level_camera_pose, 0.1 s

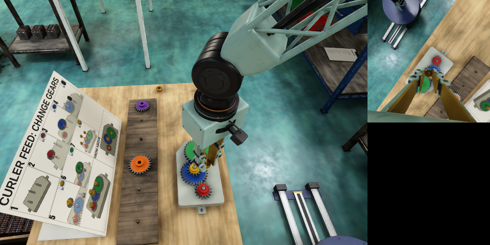R 63 589 325, 0 100 1, -84 1 -54, 25. Base. Camera 719, 0 78 62, 100 1 0
R516647331500600501416501446025 B500500500

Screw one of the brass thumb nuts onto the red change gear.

R515648324500600500421500438016
